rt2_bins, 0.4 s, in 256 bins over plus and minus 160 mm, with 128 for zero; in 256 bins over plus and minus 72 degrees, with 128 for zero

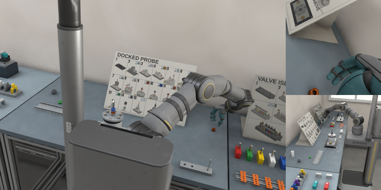R 559 -242 904, 0 0 -100, 82 58 0, 30, tips 13 18 104, 20 60 105, 5 61 105. Base. Camera -558 -126 1592, 85 19 -48, 27 -96 9

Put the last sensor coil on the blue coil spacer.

0 128 130 97 128 128 128 158 128 128 128 128 128 128 128 128 128 128 128 128
